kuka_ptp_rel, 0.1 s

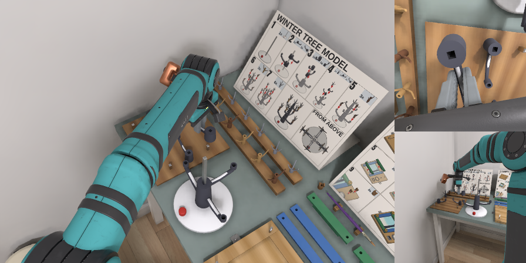R joints 21 7 98 0 74 -70, 682 -234 88, 0 0 -100, -76 65 0, 10. Base. Camera 67 -217 925, 58 -1 -81, -2 -100 0

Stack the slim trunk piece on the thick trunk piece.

PTP_REL {A1 0.23, A2 -2.01, A3 0.47, A4 0.04, A5 1.46, A6 -6.32}
GRIP(0.4)
